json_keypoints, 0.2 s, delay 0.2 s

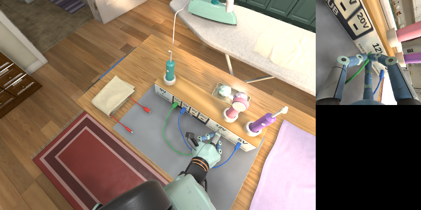R 626 -231 57, 90 -11 -42, 11 -88 45, 5, tips 0 -12 145, 8 5 144, -9 5 144. Base. Camera 379 -141 661, 37 25 -89, 51 -86 -3
{"arm": {"points": [517.8, -218.2, 107.9, 624.4, -220.1, 51.5, 627.1, -242.3, 62.9], "thumb": [0.0, -11.9, 144.7], "index": [8.2, 4.5, 144.0], "middle": [-9.1, 5.0, 144.0]}, "base": [0.0, 0.0, 0.000]}

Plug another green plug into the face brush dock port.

{"arm": {"points": [516.4, -218.1, 106.3, 622.8, -220.2, 49.7, 625.5, -242.2, 60.9], "thumb": [0.0, 4.7, 135.2], "index": [-11.4, -7.7, 129.3], "middle": [9.8, -7.6, 130.0]}, "base": [-0.1, 0.0, 0.000]}
